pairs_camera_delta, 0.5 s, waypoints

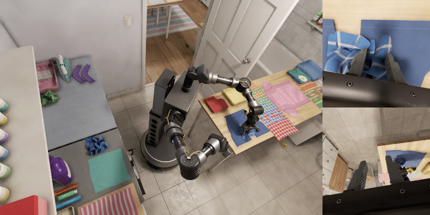R 434 301 1261, 39 37 84, -47 -71 53, 38. L 755 228 1632, 5 71 70, -97 19 -13, 38. Base. Camera 2238, 9 -56 -83

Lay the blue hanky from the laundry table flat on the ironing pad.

R: position x=+0 y=+0 z=+0 | L: position x=-9 y=+6 z=+11 rotation rx=-1.0 ry=-3.9 rz=+2.9
